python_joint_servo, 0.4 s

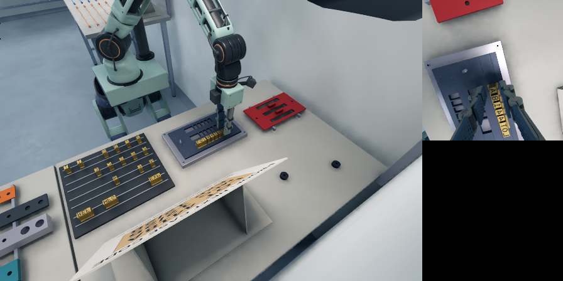R joints -56 35 -44 100 29 56 91, 488 198 61, 1 0 -100, 100 -1 1, 28. Torso joints 313. Base. Camera 920 -140 618, -54 36 -76, 54 84 1
arm.servo_j([-0.977, 0.619, -0.766, 1.741, 0.500, 0.982, 1.597])
arm.gripper.move(0.028)
torso.move(0.313)
base.move(0.000, 0.000, 0.000)

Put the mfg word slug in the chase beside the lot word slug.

arm.servo_j([-0.886, 0.563, -0.789, 1.782, 0.467, 0.989, 1.491])
